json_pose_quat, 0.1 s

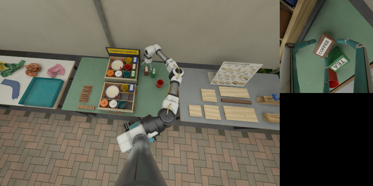R 636 -423 96, 0 0 -100, -42 -91 0, 87, tips 0 -49 200, 43 25 199, -43 25 200. Base. Camera 40 -27 1083, 33 -16 -93, -44 -90 0
{"arm": {"position": [0.636, -0.423, 0.096], "rotation": [0.001, -0.977, 0.214, 0.001], "gripper": 0.087, "thumb": [0.000, -0.049, 0.200], "index": [0.043, 0.025, 0.199], "middle": [-0.043, 0.025, 0.200]}, "base": [0.000, 0.000, 0.000]}

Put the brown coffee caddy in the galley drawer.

{"arm": {"position": [0.636, -0.423, 0.088], "rotation": [0.000, -0.977, 0.213, 0.000], "gripper": 0.065, "thumb": [0.000, -0.037, 0.200], "index": [0.033, 0.019, 0.199], "middle": [-0.033, 0.019, 0.200]}}
